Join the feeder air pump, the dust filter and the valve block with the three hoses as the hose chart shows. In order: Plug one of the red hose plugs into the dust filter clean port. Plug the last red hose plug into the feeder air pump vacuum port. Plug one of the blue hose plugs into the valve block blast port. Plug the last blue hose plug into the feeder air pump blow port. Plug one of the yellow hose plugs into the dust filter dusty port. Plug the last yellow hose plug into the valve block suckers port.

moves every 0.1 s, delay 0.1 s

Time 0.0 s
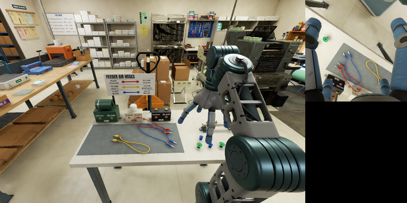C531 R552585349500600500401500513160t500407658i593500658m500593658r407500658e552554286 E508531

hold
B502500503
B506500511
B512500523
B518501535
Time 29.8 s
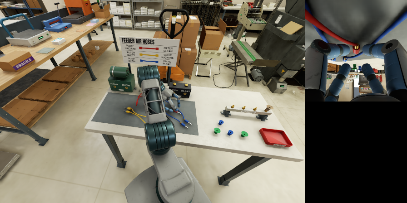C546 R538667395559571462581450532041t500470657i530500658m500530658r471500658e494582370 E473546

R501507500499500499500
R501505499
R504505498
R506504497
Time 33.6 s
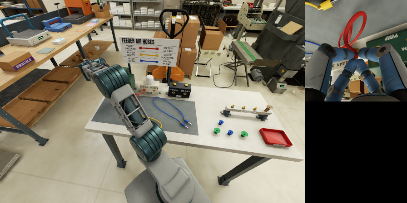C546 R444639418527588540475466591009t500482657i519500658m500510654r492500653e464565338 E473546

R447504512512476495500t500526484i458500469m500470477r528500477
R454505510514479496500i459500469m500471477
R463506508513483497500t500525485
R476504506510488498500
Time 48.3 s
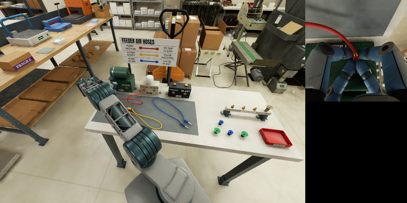C546 R419660441514572568441451565012t500479656i520500655m500510651r489500651e446589344 E473546

hold
hold
hold
R501499503
R501499506501500500500
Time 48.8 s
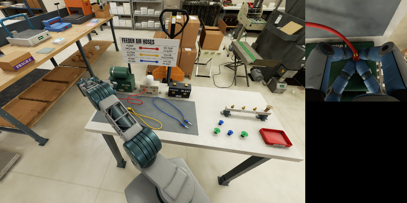C546 R419660441514572568441451564012t500479656i520500655m500510651r489500651e446589344 E473546

R501500505505500499500
R501499503510500499500
R501499503512500498500t500513494i480501489m500492495r508500495
R501499503512500498500t500515492i476501486m500488493r512500493
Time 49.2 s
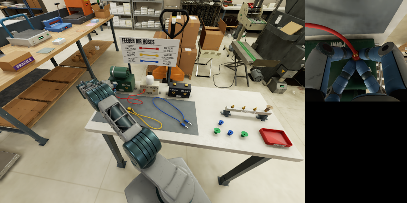C546 R419660443515565574441446560012t500479656i520500655m500510651r489500651e445590343 E473546

R501500503512500498500t500518491i473501483m500485490r515500490
R501499503511500499500t500521489i470501480m500482488r518500488
R501499504509500499500t500523487i467501477m500479485r521500485
R502499505507501499500t500525486i466500475m500478483r523500483
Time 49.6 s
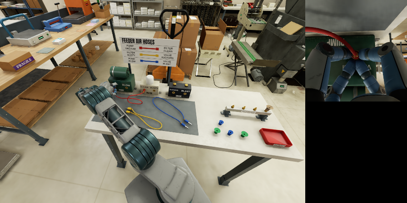C546 R419660443516553583439439551010t500479656i518500654m500508650r490500650e443592341 E473546

R502498506505501500500r522500483
R503498507t500524486
R503498508
R504498510
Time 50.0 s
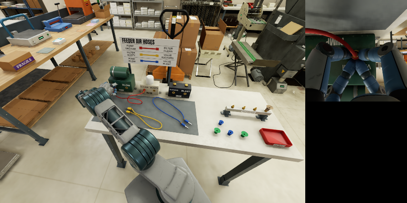C546 R419660444516550585439437548010t500479656i518500654m500508650r491500650e441594341 E473546

R504497511
R504497511
R504498510
R503498510
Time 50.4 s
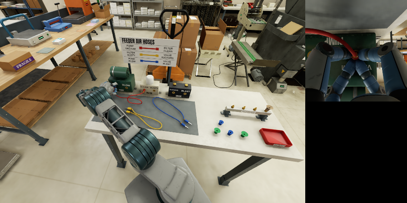C546 R419660446516550585439437548010t500479656i518500654m500508650r491500650e442595342 E473546

hold
R503497507i468500477
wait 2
R503497503
R502497499t500519490i475499484m500483488r517500488
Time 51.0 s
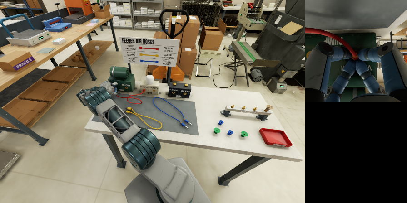C546 R419660446516550585439437548010t500479656i518500654m500508650r491500650e442596342 E473546

R502497498t500507497i491500495m500494496r506500496
R502497498t500499500i501500500m500501500r499500500
R501497495t500497500i502500500m500503500r497500500
R500495490500500500500t500500499i499500499m500500499r500500499
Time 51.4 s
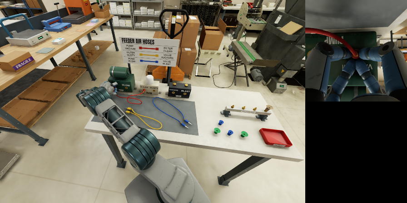C546 R419660445516549586439436548014t500477657i521500655m500510651r489500651e442595341 E473546

R499489486496500500500t500499500i499500499m500501500r499500500
R500480483491501500500t500497500i501500499m500502500r498500500
R506468477486504502500t500496501i503500501m500509503r492500503
R515460471484508503500t500496501i506500502m500512505r489500505
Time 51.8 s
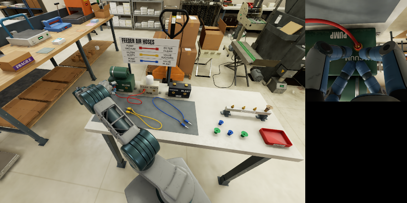C546 R420654439517556581440440553018t500475656i522500654m500512651r486500651e443588338 E473546

R531463471487515503500t500497500i506500502m500513505r488500505
R545474474491522502500t500498500i505500502m500510504r490500504
R552487476493525502500i504500502m500507503
R555495475495526503500t500499501r496500502
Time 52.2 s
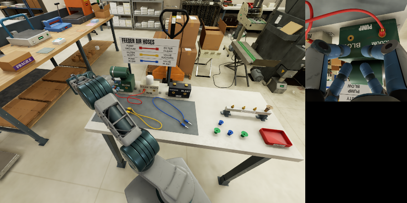C546 R435640427532569565458448575035t500472657i527500656m500526656r474500656e449574333 E473546

R557499474496527503500m500503501
R558500474496527502500
R558500475496527503500r499500500
R558499475496527503500
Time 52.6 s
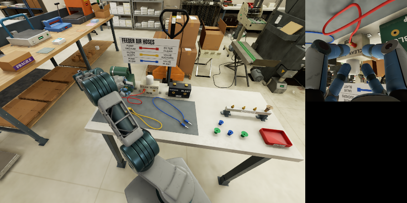C546 R460640416550574545492452587039t500471658i529500657m500529657r471500658e454569333 E473546

R558499475496526504500
R558500476497526504500e520494505
R559500477498527504500
R557500476498527504500
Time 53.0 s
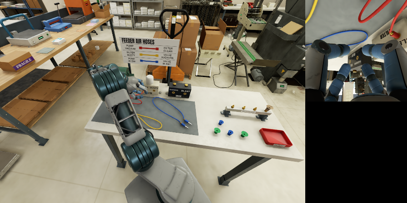C546 R485639405558579522529456585040t500471658i529500658m500529657r471500657e462565334 E473546

R558500476499526504500
R559501476499526504500
R558500475499526505500
R557500476500526505500
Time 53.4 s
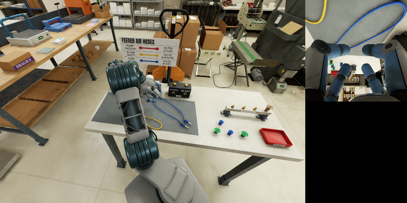C546 R510639394556583498562460568040t500471658i529500658m500529657r471500657e474562336 E473546

R557500475501526504500
R557502475501525504500
R556508476501525504500
R554515478502524504500
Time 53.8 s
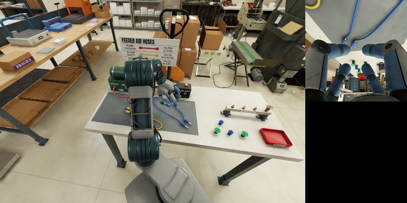C546 R534640383546586479585464538040t500471658i529500658m500529657r471500657e488559338 E473546

R546523481502520503500
R537526484502515502500
R526521489501511501500
R516514493501507501500
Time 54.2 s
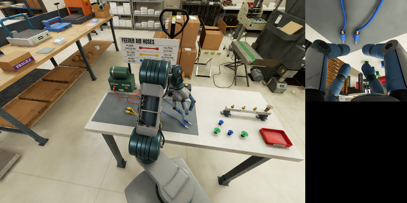C546 R552650375535589470594467512040t500471658i529500658m500529657r471500657e501560342 E473546

R507507497
hold
hold
hold
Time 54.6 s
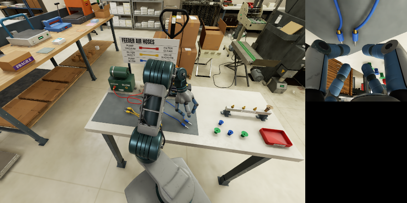C546 R555653374533589469594468508040t500471658i529500658m500529657r471500657e505561343 E473546

R501504500498500498500
R501510499495500495500
R502517498491499491500
R502523496489499488500
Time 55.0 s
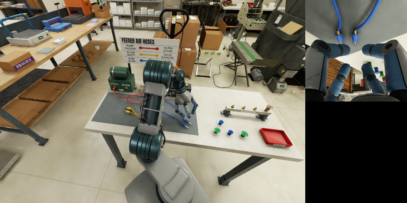C546 R556656373538586465593463510040t500471658i529500658m500529657r471500657e504563346 E473546

R502526496489499488500
R502525497491499490500
R501519499494499493500
R499514500t500505500i495500500m500495500r505500500
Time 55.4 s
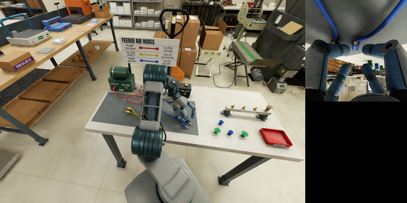C546 R557666372551573453586451517040t500471658i529500658m500529657r471500657e502574358 E473546

R499510500499500499500
R500507500t500505500i495500500r505500500
Rt500505498i493500497m500492497r508500497
Rt500514493i478500489m500477488r523500488
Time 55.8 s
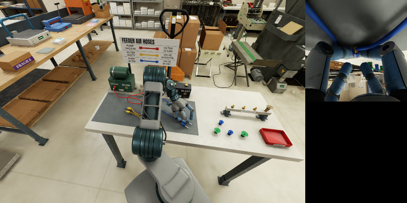C546 R557669372552571452585450518028t500478657i523500657m500525657r475500657e502578362 E473546

R501503499t500524486i465500477m500463476r536500476
Rt500525485i462500474m500466476r534500476
Rm500477483r523500483
hold
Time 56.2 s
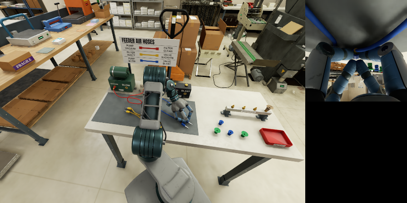C546 R557669372552571452585450518008t500481655i519500655m500509650r491500650e502578362 E473546

hold
R500490499
R500477500500498500500
R500466504500491500500t500519490i470500481m500483489r517500489
R500463508500484500500t500513494i478500488m500491495r510500495
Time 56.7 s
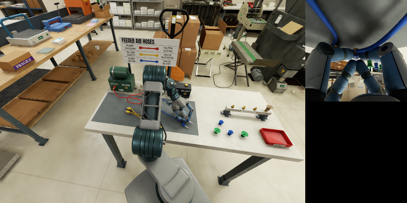C546 R557665372553571453584450519008t500481655i519500655m500509650r491500650e501575360 E473546

R499475510500477500500t500509497i485500493m500497499r503500499
R499490512500473500500t500509496i484500492m500496498r504500498
R500498512500471499500t500513494i479500489m500491495r509500495
R501499512500471499500t500516491i474500485m500486491r514500491e489488474
